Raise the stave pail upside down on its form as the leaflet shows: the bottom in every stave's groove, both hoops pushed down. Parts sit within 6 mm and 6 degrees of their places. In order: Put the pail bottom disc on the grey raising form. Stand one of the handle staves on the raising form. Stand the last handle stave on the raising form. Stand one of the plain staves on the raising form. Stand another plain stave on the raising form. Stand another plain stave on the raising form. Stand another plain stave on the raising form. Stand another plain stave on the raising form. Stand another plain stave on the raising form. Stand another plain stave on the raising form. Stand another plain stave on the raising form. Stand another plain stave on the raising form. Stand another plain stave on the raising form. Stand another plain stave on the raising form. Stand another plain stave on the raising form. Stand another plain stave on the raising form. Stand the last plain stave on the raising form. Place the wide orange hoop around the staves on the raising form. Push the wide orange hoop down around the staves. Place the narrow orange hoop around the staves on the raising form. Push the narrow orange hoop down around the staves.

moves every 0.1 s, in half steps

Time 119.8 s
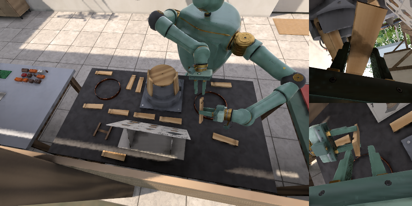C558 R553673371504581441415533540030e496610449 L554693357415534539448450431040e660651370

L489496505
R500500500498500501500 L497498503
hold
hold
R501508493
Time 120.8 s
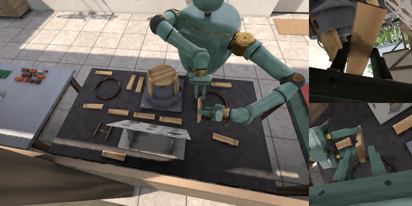C558 R553677367504579439415534540030e498614446 L552693357414534539449450430040e659651370

hold
hold
R499498503500500500470
hold
hold
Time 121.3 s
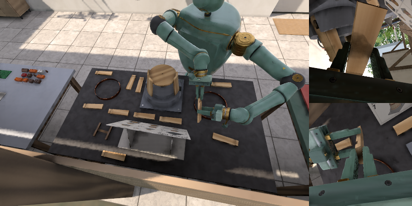C558 R553678366504579439415534540011e498614446 L552693357414534539449450430040e659651370

hold
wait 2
L500500500500500500516
hold
hold
L501498502
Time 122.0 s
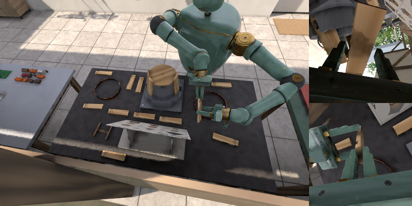C558 R553678366504579439415534540011e498614446 L552693357414534539449450430056e659651370

L508494499
L523490492
R495498504502494504500 L529488487494504501500
R484496514502486510500 L528492489483512501500
R472494521506476517500 L525498493470520502500
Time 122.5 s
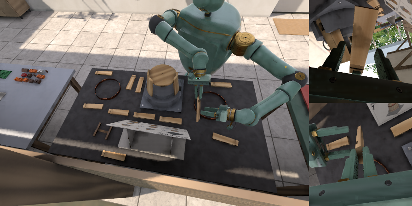C558 R551678368504580441411529534011e496614447 L558691355416537541445444438056e661650371

R469492523508464527500 L525500493460524503500
R471492524511456534500 L527502492453528504500
R471490524513454534500 L532506492452530502500
R471490524512454532500 L533510491452532502500
R470490525511452530500 L533510490455534503500
